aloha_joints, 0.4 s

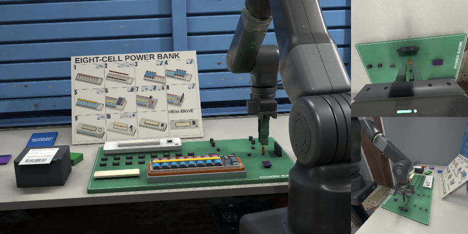R joints 6 46 88 0 46 -82, 549 -117 58, 0 0 -100, -97 24 0, 16. Torso joints 474. Camera -613 470 476, 93 -27 -26, -29 -96 -4
[0.105, 0.803, 1.542, -0.001, 0.797, -1.435, 0.14, 0.474]

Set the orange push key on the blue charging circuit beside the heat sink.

[0.103, 0.806, 1.543, -0.001, 0.791, -1.434, 0.14, 0.474]
